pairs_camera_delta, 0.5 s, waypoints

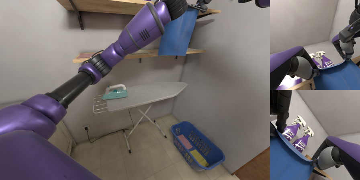R 466 -632 649, -1 -15 99, -1 -99 -15, 0, tips 26 70 219, 29 92 220, 11 79 110, -18 75 98, -39 73 89. L 250 -590 580, 20 -34 92, -3 93 36, 0, tips 26 -69 219, 29 -92 220, 11 -79 110, -18 -75 98, -39 -73 89. Camera 1454, -1 -86 -51

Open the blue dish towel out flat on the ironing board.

R: position x=+0 y=+0 z=+0 grip=+1 thumb thumb_x=+4 thumb_y=+34 thumb_z=-13 index index_x=+6 index_y=-32 index_z=-14 middle middle_x=+0 middle_y=+0 middle_z=+0 ring ring_x=+0 ring_y=+0 ring_z=+0 little little_x=+1 little_y=+0 little_z=+0 | L: position x=+0 y=+0 z=+0 thumb thumb_x=+4 thumb_y=-35 thumb_z=-13 index index_x=+6 index_y=+33 index_z=-14 middle middle_x=+0 middle_y=+0 middle_z=+0 ring ring_x=+0 ring_y=+0 ring_z=+0 little little_x=+1 little_y=+0 little_z=+0
